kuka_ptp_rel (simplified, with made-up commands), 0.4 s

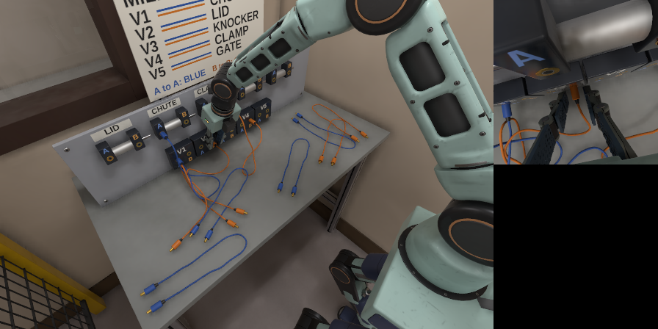R joints 10 40 14 91 -27 28 31, 683 -20 873, 39 -7 -92, -17 -98 0, 30. Torso joints 303. Camera 179 384 1420, 46 -51 -72, -77 -64 -4

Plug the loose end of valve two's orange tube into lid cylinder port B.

PTP_REL {A1 5.17, A2 -7.27, A3 5.53, A4 5.35, A5 2.62, A6 1.93, A7 -7.42}
